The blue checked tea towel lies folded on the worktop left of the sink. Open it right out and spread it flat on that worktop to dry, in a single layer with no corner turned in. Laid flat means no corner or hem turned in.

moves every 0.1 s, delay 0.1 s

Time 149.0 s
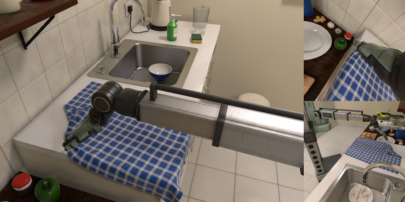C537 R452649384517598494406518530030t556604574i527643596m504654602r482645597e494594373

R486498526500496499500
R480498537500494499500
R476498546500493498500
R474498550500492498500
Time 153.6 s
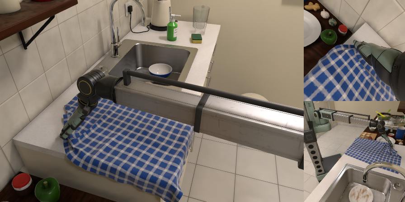C537 R441657408529596495406529517030t556604574i527643596m505653602r482645597e476599398

R476504480500505501500
R471505477500506502500
R469506476500506503500
R468507476501506504500m501498503
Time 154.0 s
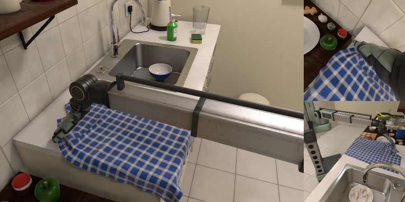C537 R436657403526596494406527521029t556604574i527643596m505653602r482645597e472600393

R469507477501506504500
R474507481501505503500
R480505485500504502500m501497503
R488504490500502501500
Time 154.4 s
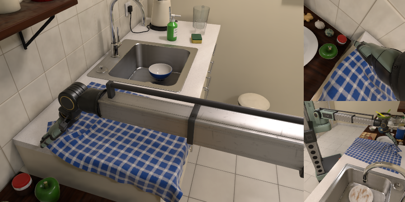C537 R426659396520598494406521528030t556604574i527643596m505654602r482645597e466602386

hold
hold
hold
Rm500497504
hold
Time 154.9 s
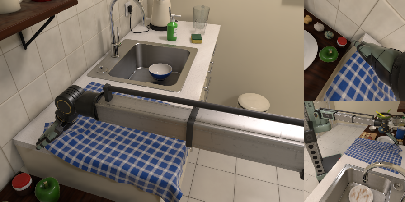C537 R424659394518598494407519530030t556604574i527643596m505654602r482645597e464603384

Rm500496504
hold
hold
hold
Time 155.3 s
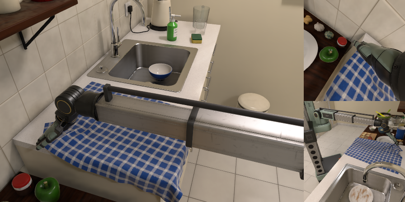C537 R423659394518598494406519530030t556604574i527643596m504654602r482645597e464603384

R499496500
R499490500
R499481502500501499500
R499475506500502501500
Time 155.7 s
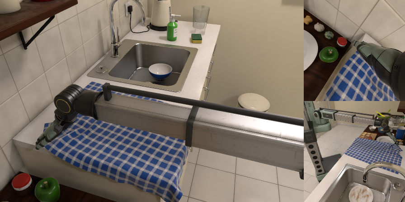C537 R423658394519598494407520530029t556604574i527643596m505651604r482645597e464602384

R497478517502505505500m500502498
R495488528504507510500m500503497
R493501540506510514500
R493511545507511516500
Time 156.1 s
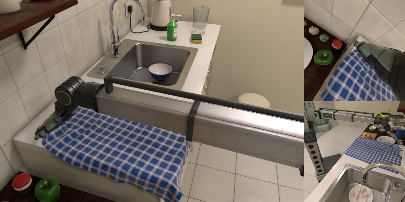C537 R422653400513599495407514535029t556604574i527643596m505652603r482645597e465598386

R493519540506510514500
R495524530505508511500
R497527518
R498527508
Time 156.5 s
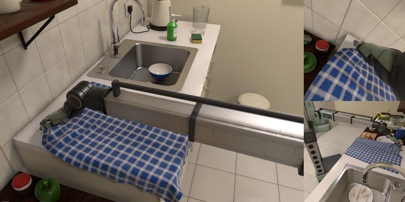C537 R419658412499600500410499545030t556604574i527643596m505653602r482645597e469605392

R500524502
R500518500
hold
hold
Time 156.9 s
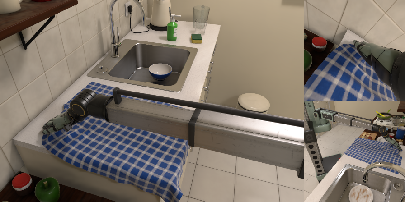C537 R419665413497600502411497546030t556604574i527643596m505654601r482645597e470613393

hold
Rm499498502
hold
Rm499497503
R499501499
R497502497500500500500m499497504
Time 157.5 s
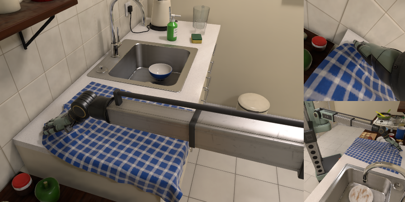C537 R419666413496600502411496545031t556604574i527643596m504655600r482645597e470614393

R494503495501500501500
R489506491502499504500m500496505
R484508486503498506500
R479511483504497509500m502495506
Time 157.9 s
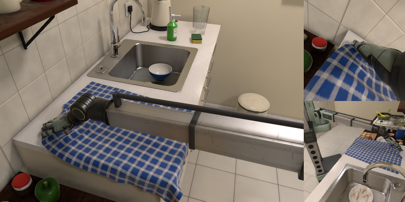C537 R417667412494600504411493545031t556604574i527643596m503655600r482645597e469615392

R477512481505497510500
R476512479505496510500m502495506
R477512477505496510500m502495506
R478511476504496509500
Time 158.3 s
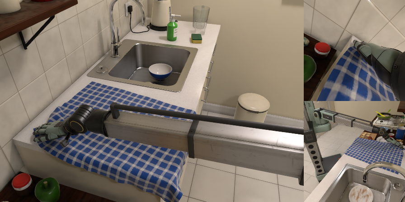C537 R410670407482598509411480542030t556604574i527643596m503655601r482645597e468621386

R480510477503497508500m502494506
R484509480503497506500m502494506
R488507484502498504500
R492505490501498502500
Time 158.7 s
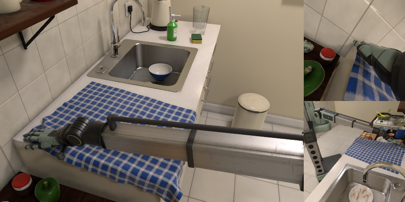C537 R404672400473596512412470538030t556604574i527643596m504654601r482645597e467627380

hold
hold
Rm502494507
hold
hold
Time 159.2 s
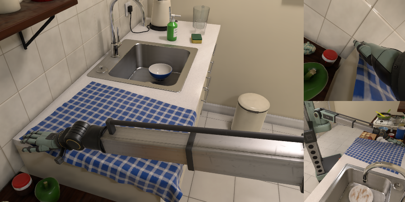C537 R403673399471595512413468537030t556604574i527643596m504654601r482645597e466629378

R500497500m502493507
R500491500
R502482500
R506474501499501498500
R518471505499502498500m500498502
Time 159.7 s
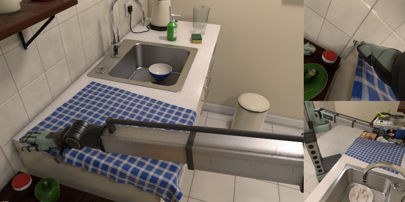C537 R403672399471595512412468537029t556604574i527643596m506651604r482645597e466627378

R533474509499504497500m499504496
R549481513498505496500m498506494
R560486515498507495500
R566490517497507495500
